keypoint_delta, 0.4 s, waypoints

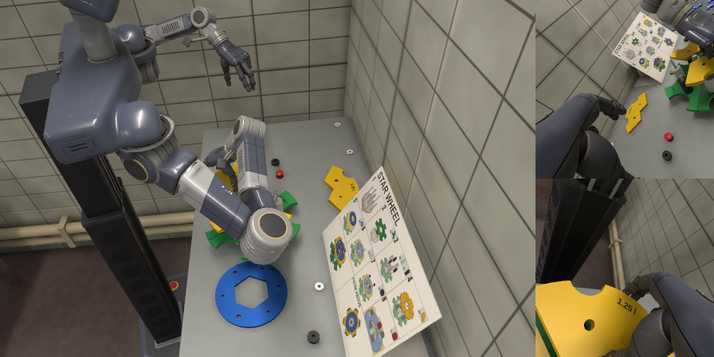R -196 798 828, 1 100 -1, -89 1 46, 77, tips 15 3 125, 24 95 126, 6 95 125, -10 43 56, -19 37 58. L -144 661 1142, 14 98 -15, -70 21 68, 96, tips 15 9 124, 24 -103 125, 7 -103 125, -10 -40 66, -21 -39 60. Base. Camera 974, -5 69 72, 100 7 0

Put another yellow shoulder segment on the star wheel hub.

R500508500488500506514499492t503543493i498477500m500477497r500499499l501500500 L500500500t500500501i500500501m500500500r500500500l500500500 B500500500
